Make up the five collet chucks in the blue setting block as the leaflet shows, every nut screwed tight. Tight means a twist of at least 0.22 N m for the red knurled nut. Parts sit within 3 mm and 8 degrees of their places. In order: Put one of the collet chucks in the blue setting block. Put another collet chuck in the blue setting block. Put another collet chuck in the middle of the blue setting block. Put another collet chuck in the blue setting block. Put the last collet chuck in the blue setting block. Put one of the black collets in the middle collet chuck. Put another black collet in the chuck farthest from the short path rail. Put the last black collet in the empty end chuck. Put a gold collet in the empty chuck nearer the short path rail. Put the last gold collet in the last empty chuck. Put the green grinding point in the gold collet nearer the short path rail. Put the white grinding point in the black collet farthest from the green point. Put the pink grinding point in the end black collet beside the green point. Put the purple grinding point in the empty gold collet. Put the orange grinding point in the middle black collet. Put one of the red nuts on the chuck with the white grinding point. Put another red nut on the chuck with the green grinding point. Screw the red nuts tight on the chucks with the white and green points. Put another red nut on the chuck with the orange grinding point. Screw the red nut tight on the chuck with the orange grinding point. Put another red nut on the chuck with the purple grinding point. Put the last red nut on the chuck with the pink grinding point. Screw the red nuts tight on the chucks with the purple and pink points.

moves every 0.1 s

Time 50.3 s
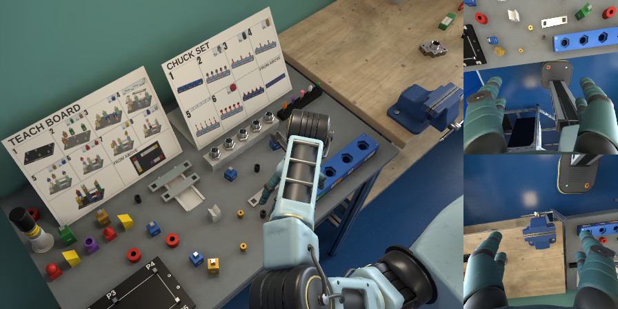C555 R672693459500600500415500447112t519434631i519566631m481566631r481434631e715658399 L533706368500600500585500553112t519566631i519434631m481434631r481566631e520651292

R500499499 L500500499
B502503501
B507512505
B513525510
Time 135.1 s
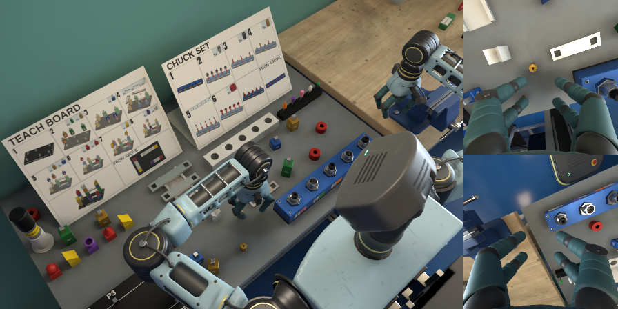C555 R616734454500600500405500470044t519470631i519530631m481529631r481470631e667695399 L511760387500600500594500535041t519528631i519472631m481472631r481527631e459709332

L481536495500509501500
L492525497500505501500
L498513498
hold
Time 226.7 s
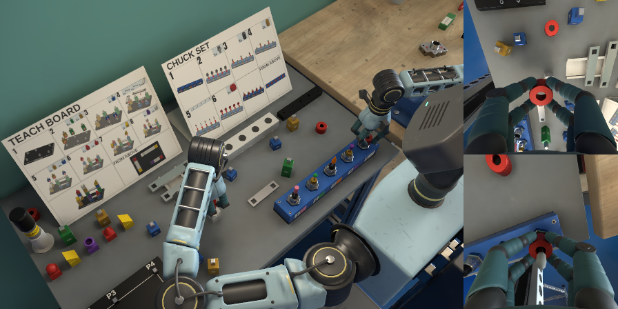C555 R602759446500600500594500534011t519487630i519514630m481515630r481486630e679702448 L488742382499600500440499580013t519515630i519486630m481487630r481514631e478701306

L563499525500473499500
L564500525500473499500
L564499525500474499500
L564499525500475499500
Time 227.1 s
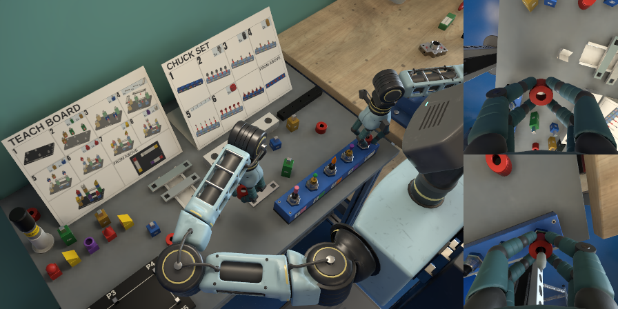C555 R602759446500600500594500534011t519487630i519514630m481515630r481486630e679702448 L510742391499600500417499556013t519515630i519486630m481487630r481514631e477702322

L563499525500475499500
L563500525501476499500e512498556
L564500524501477499500
L564499524501479499500
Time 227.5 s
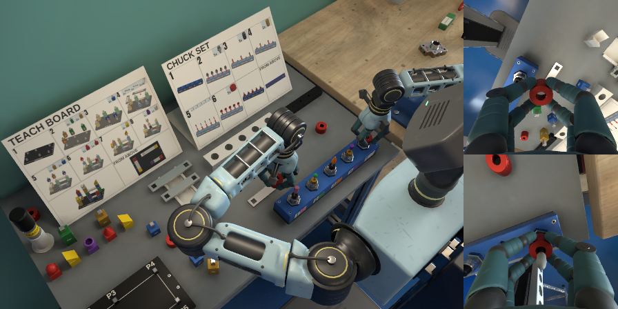C555 R602759446500600500594500534011t519487630i519514630m481515630r481486630e679701448 L532742400499600500405499530013t519515630i519486630m481487630r481514631e481702343

L564500524500481498500e527491556
L561501524500483498500e530486552
L556504522501486499500e531488545
L543508516501489499500e526496534
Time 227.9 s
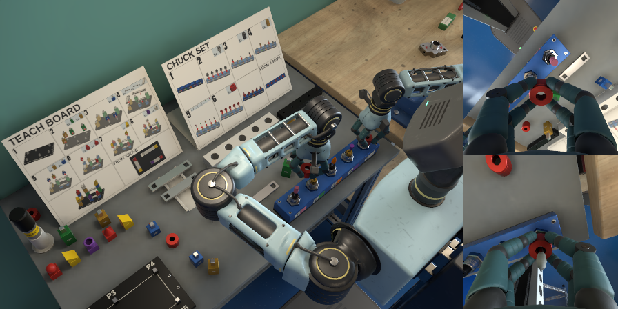C555 R603759446500600500594500534011t519487630i519514630m481515630r481485630e679701448 L553743408499600499401499510013t519515630i519486630m481487630r481514631e491698362

L530511510501493499500
L515508505501496499500
hold
L502501500t499496499i501509497m501508497r501490496
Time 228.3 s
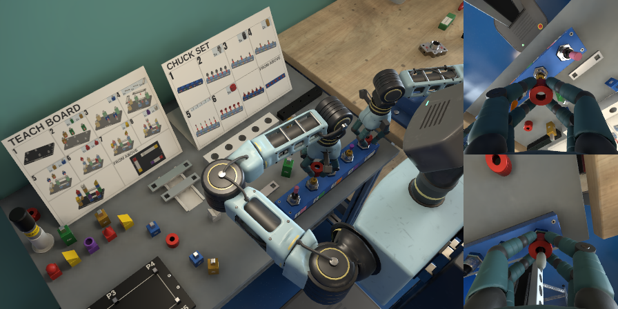C555 R603759446500600500594500534011t519487630i519513630m481514630r481485630e679701448 L558746410500600500400500505013t519515630i519486630m481487630r481514631e496698367

Lt499497499i501507497m501506497r501492497
Lr501492497
Lm501507498r501492497
Li501508497m501507498r501492497
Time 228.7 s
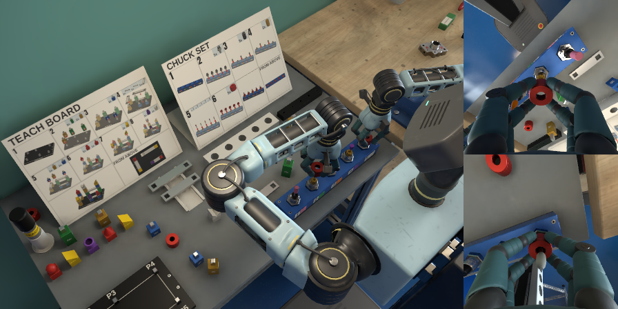C555 R603759446500600500594500534011t519487630i519513630m481514630r481485630e679701448 L559746410500600500400500506013t519515630i519486630m481486630r481514631e496699367

L500500498
L499500498
hold
hold
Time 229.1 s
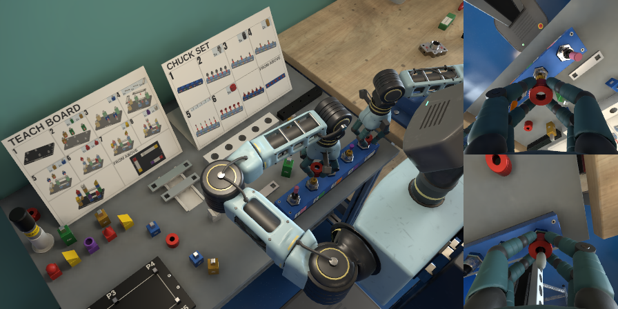C555 R603759446500600500594500534011t519487630i519513630m481514630r481485630e679701448 L558746410500600500400500506013t519515630i519486630m481486631r481514631e496699367

hold
L501501497
L502504496
L502509496
L501514498
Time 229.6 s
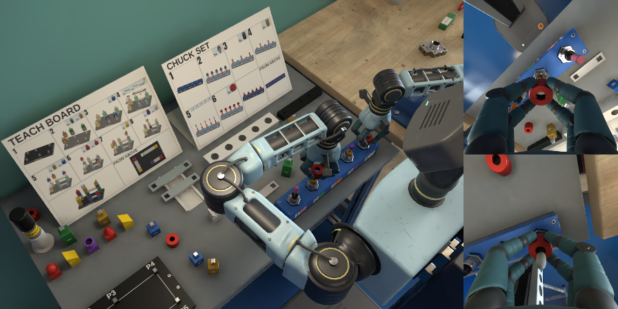C555 R603759446500600500594500534011t519487630i519513630m481514630r481485630e679701448 L559748409500600500400500506013t519515630i519486630m481486631r481514631e496699367

L501518499
L500520499
L501519499
L500517498t500495499i501509497m501509497r501491497
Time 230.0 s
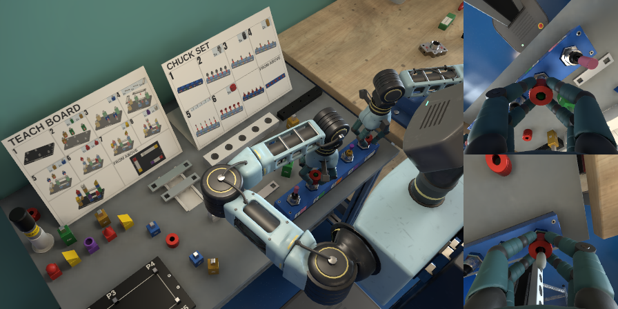C555 R603759446500600500594500534011t519487630i519513630m481514630r481485630e679701448 L559755409500600500400500506013t519515630i519486630m481486631r481514631e496702366

L500513499t500496499i501508497m501507497r501492497
L500510499i501508498r501492497
L500507499m501507498r501492497
L501504499m501507498r501492497
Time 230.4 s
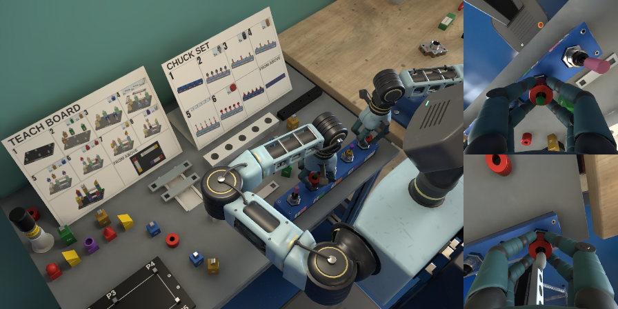C555 R603759446500600500594500534011t519487630i519513630m481514630r481485630e679701448 L558758409500600500400500506013t519515630i519486631m481486630r481514631e495704366

Li501509496m501508497r501491496
Lt499495498i501511495m501510496r501489496
Lt499494498i501511495m501510496r501489496
Li501511495m501510496r501488495
Li501511495m501510496r501488495
L500500498500504500500m501510496
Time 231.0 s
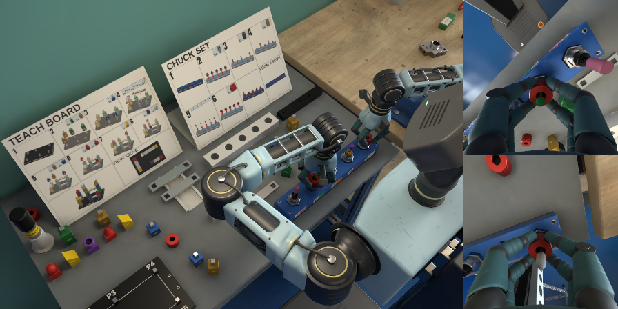C555 R603759446500600500594500534011t519487630i519513630m481514630r481485630e679701448 L559759409500600500400500506013t519515630i519486630m481487630r481514630e496705366

L501500498500522500500i501511496r501488496
L501500498500543500500
L501500497500557500500
L500500497500563500500
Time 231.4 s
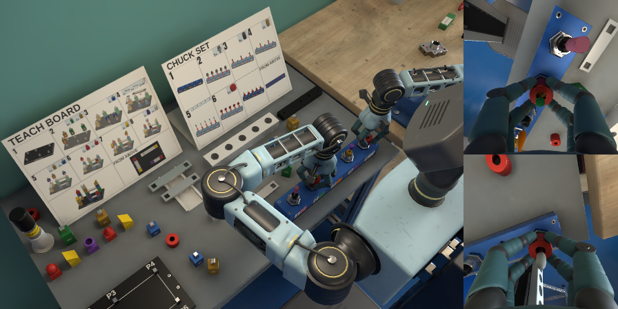C555 R603759446500600500594500534011t519487630i519513630m481514630r481485630e679701448 L559759409500600501415500553012t519515630i519486630m481487630r481514631e495704366

L500500497500564500500
L500500497500564500500
L500500497500564501500
L500500497500564501500
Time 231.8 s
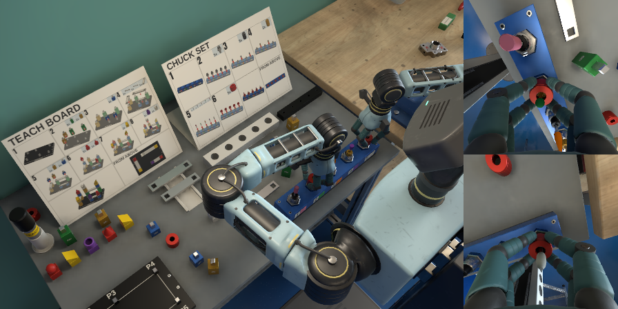C555 R603759446500600500594500534011t519487630i519513630m481514630r481485630e679701448 L559759409500600500478500598012t519515630i519487630m481487630r481514631e495703366

L500500497500565500500
L500500497499565500500
L500500498500564500500
L500500498500564500500
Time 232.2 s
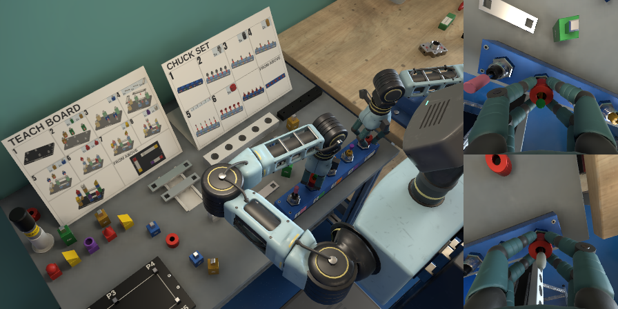C555 R603759446500600499594500534011t519487630i519513630m481514630r481485630e679701448 L558759409500600500554500584012t519515630i519487630m481487630r481515631e495702366

L500500498500564500500
L500500497500564500500
L500500497500564500500
L500500498499564500500
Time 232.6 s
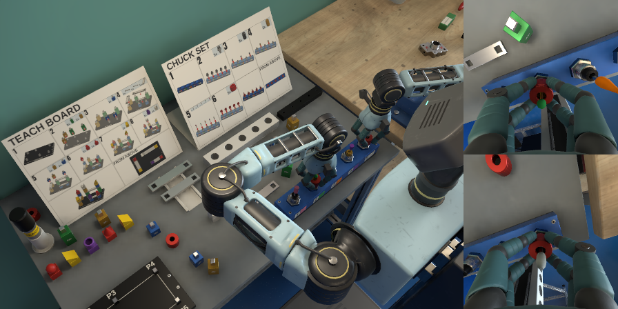C555 R603759446500600499594500534011t519487630i519513630m481514630r481485630e679701448 L558759409500600501598500522012t519515630i519487630m481487630r481514631e495701366

L500500498499565500500
L500500498499565500500
L500500498500564500500
L500500498500564500500i501511496m501509497r501488495
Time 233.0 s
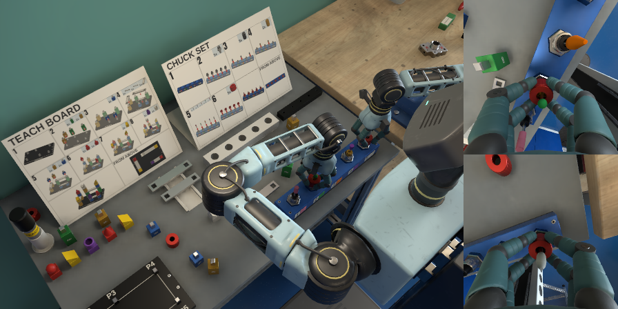C555 R603759446500600499594500534011t519487630i519513630m481514630r481485630e679701448 L558759409500600500584500446012t519515630i519486630m481487630r481514631e495700366

L500500498500564500500
L500500498500564500500
L500500498499564500500
L500500498499565500500
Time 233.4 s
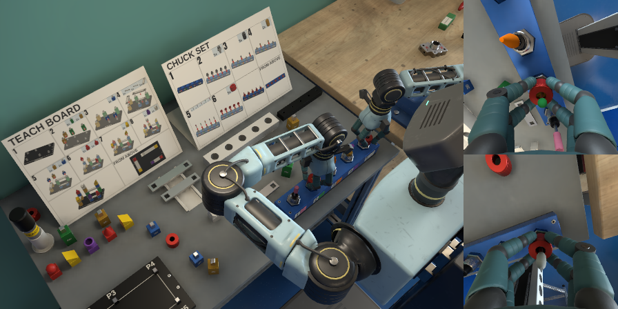C555 R603759446500600500594500534011t519487630i519513630m481514630r481485630e679701448 L558759409500600500522500402012t519515630i519486631m481486631r481514631e495700366

L500500498500565500500
L501500498500564500500
L501500498500564500500
L501500498500561500500
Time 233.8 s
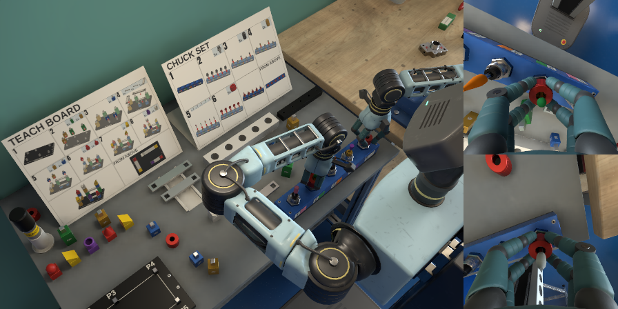C555 R603759446500600500594500534011t519487630i519513630m481514630r481485630e679701448 L558759409500600500446500416012t519515630i519486631m481486631r481514631e495699366

L501500498500543500500i501512495m501510496r501488495
hold
hold
hold
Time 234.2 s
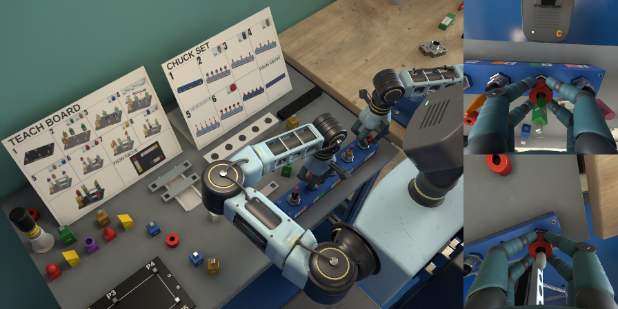C555 R603759446500600500594500534011t519487630i519513630m481514630r481485630e679701448 L558759409500600500425500434012t519515630i519486631m481486630r481514631e495699366

hold
R500499499
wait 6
Li501512495m501510497r501489496
Rt499504499i500493498m500493498r500507498 Lt500496499i501508497m501507498r501492497
R500500499501499500500t500501499i500498499m500498499r500502499 L500500498499499500500t500499499i500502499m500502499r500498499
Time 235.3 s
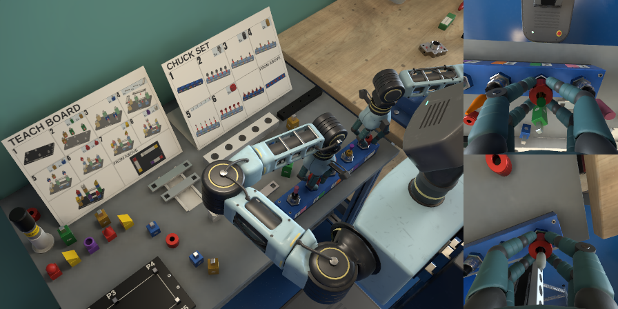C555 R602759446500600500594500534011t519486630i519514630m481515630r481485630e679701448 L558759410500600500425500433013t519515630i519486631m481486631r481514631e495699366

R500500499501492500500t500499500i500501500m500501500r500499500 L500500498499493500500t500501500i500499500m500499500r500501500
R501501499501472500500t500497500i500503500m500503500r500497500 L500500497500473500500t500503500i500497500m500497500r500503500
R501500499500452500500t500496500i500504500m500504500r500497500 L500500497500452500500t500505500i500496500m500496500r500505500
R500500499500439500500 L500500498500438500500i500496500
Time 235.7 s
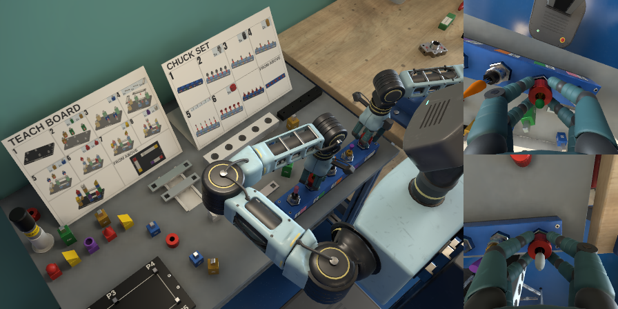C555 R603759446500600500575500567018t519483630i519517630m481518630r481481631e679701448 L558759409500600500455500411020t519519630i519483631m481482631r481518631e495699366

R500499499500435500500 L500499498500434500500t500502500
R500500498500433500500 L500499499500434500500m500499499
R500500498500433500500 L500499498500434500500
R500499498500433500500 L500500499500433500500
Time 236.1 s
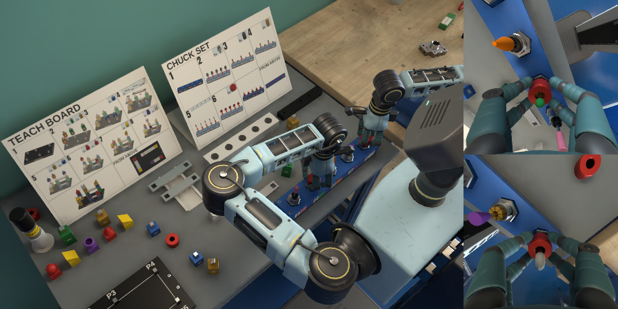C555 R603760446500600500502500600021t519481630i519518630m481519630r481481630e679702448 L558759409500600500535500406023t519520630i519481631m481480630r481520631e495700366

R500499499501433500500 L500500499500433500500i500498500m500499500r500501500
R500499499501433500500 L500500499500433500500t500501500
R500500499500433499500 L500499498500433500500t500501501m500499501r500501500
R500500499500434499500 L500499498500433500500m500499501r500501500
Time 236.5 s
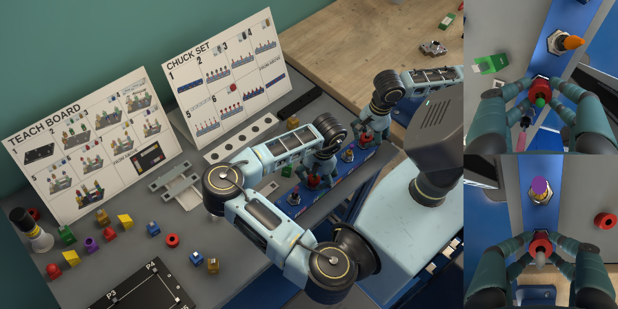C555 R603760446500600500428500569021t519481630i519519630m481519630r481481630e679702448 L559759409500600500593500462026t519521631i519479631m481480631r481520631e495701366

R500499499500434499500 L500499498500434501500
R500499499500433500500 L500500499500434501500t500501500m500499500
R500499498500433500500 L500500499500434501500
R500500498500433500500 L500500499500433500500
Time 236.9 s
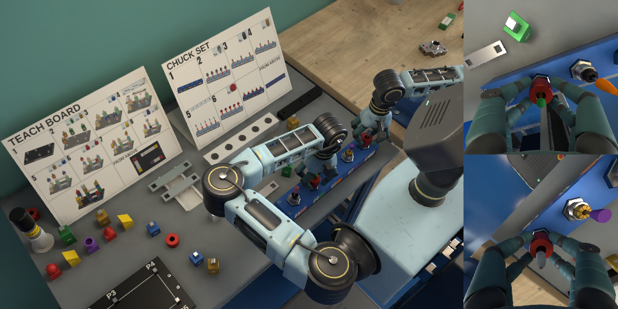C555 R603759446500600500400500494022t519481630i519519630m481519630r481481630e679702448 L558759409500600500591500542027t519522631i519479631m481479631r481521631e496702366

R500500498500433500500 L500500498500433500500
R500499499501433499500e499498502 L500500498500433500500
R500499499501433499500 L500499498500433500500
R500499499501433500500 L500499499500433500500
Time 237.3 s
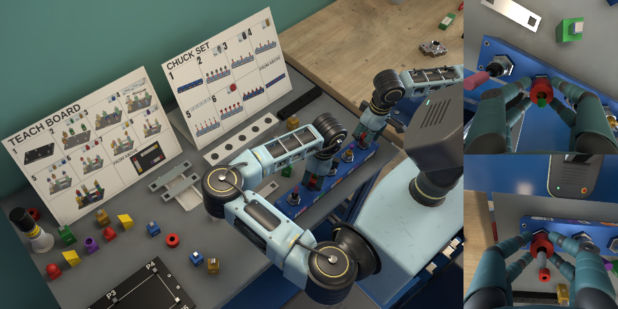C555 R603759446500600500437500422021t519481630i519519630m481519630r481481630e679702448 L558759409500600500530500595027t519522631i519479631m481478631r481521631e495703366

R500500498500434500500 L500500499500434501500
R500499499500434500500 L500500499500434501500
R500499499500433499500 L500500498500434500500
R500499499501433499500 L500499498500433500500
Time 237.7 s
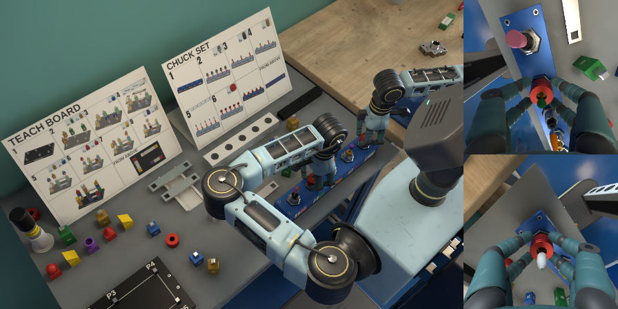C555 R603759446500600500515500401021t519481630i519519630m481519630r481481630e679702448 L559759409500600500451500587027t519522631i519479631m481478631r481521631e495704366

R500500498501433500500 L500500499500433500500
R500500498501433500500 L500500499500433500500
R500499499500433500500 L500500499500433500500
R500499499500433500500 L500499498500434500500
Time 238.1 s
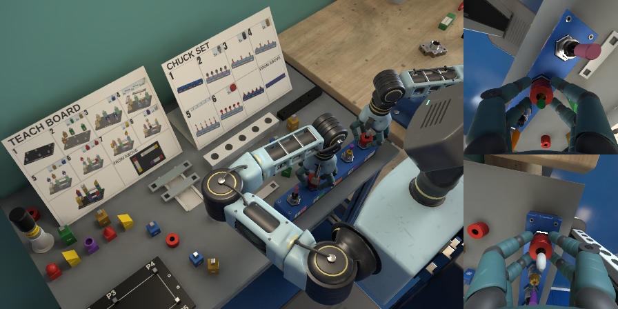C555 R603759446500600500583500444021t519481630i519519630m481519630r481481630e679702448 L559759409500600500403500522027t519522631i519479631m481478631r481521631e496706366

R500499499500439500500t500499500i500501500m500501500r500499500 L500499498500439500500
R500500498501459500500 L500500499500459500500
R500499498501480500500 L500500499500480500500
hold
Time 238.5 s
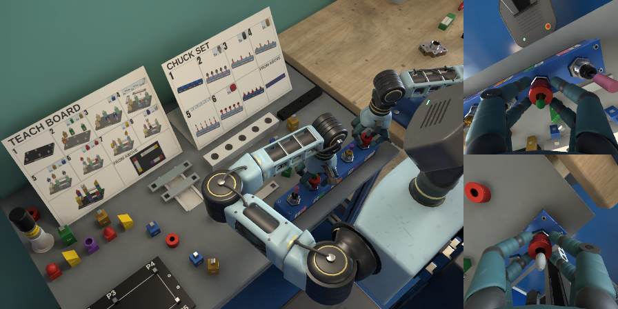C555 R603760446500600500599500487023t519481630i519519630m481520630r481480630e679702448 L559759409500600500403500476027t519522631i519479631m481478631r481521631e496708366

Rt499499501i500501501
Rm500501501r500499501
Rt499498501i500502501
hold
R499500498
L499500498
R499499498
